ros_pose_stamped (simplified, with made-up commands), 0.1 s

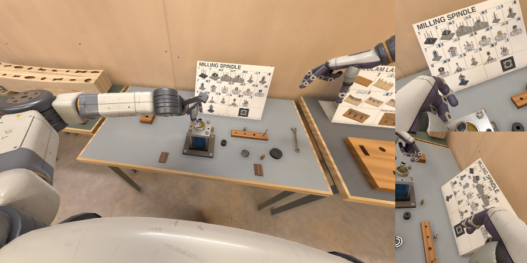R 570 -348 358, -13 11 -98, 64 77 0, 96, tips 15 -11 123, 22 103 125, 6 100 126, -10 40 66, -21 39 60. L 531 49 214, 5 -39 -92, -100 -1 -5, 30, tips 16 -16 107, 16 -78 108, 6 -43 74, -10 -40 66, -22 -39 59. Camera 124 10 649, 61 8 -79, 13 -99 0
right_pose: {position: {x: 0.5700, y: -0.3476, z: 0.3582}, orientation: {x: -0.339, y: -0.937, z: -0.030, w: 0.082}}
right_gripper: {position: 0.0960}
right_thumb: {thumb_x: 0.0147, thumb_y: -0.0111, thumb_z: 0.1233}
right_index: {index_x: 0.0221, index_y: 0.1027, index_z: 0.1252}
right_middle: {middle_x: 0.0059, middle_y: 0.0998, middle_z: 0.1256}
right_ring: {ring_x: -0.0098, ring_y: 0.0402, ring_z: 0.0662}
right_little: {little_x: -0.0210, little_y: 0.0395, little_z: 0.0600}
left_pose: {position: {x: 0.5312, y: 0.0486, z: 0.2141}, orientation: {x: 0.692, y: -0.694, z: 0.158, w: 0.124}}
left_gripper: {position: 0.0297}
left_thumb: {thumb_x: 0.0163, thumb_y: -0.0161, thumb_z: 0.1068}
left_index: {index_x: 0.0161, index_y: -0.0782, index_z: 0.1080}
left_middle: {middle_x: 0.0059, middle_y: -0.0434, middle_z: 0.0745}
left_ring: {ring_x: -0.0100, ring_y: -0.0403, ring_z: 0.0660}
left_little: {little_x: -0.0215, little_y: -0.0387, little_z: 0.0592}

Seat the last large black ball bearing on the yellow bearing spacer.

right_pose: {position: {x: 0.5700, y: -0.3476, z: 0.3582}, orientation: {x: -0.340, y: -0.936, z: -0.030, w: 0.082}}
right_thumb: {thumb_x: 0.0147, thumb_y: -0.0121, thumb_z: 0.1233}
right_index: {index_x: 0.0237, index_y: 0.1055, index_z: 0.1243}
right_middle: {middle_x: 0.0058, middle_y: 0.1064, middle_z: 0.1252}
right_ring: {ring_x: -0.0099, ring_y: 0.0402, ring_z: 0.0663}
right_little: {little_x: -0.0208, little_y: 0.0395, little_z: 0.0601}
left_gripper: {position: 0.0296}
left_thumb: {thumb_x: 0.0159, thumb_y: -0.0154, thumb_z: 0.1068}
left_index: {index_x: 0.0156, index_y: -0.0777, index_z: 0.1082}
left_middle: {middle_x: 0.0058, middle_y: -0.0434, middle_z: 0.0744}
left_ring: {ring_x: -0.0101, ring_y: -0.0403, ring_z: 0.0661}
left_little: {little_x: -0.0215, little_y: -0.0387, little_z: 0.0591}
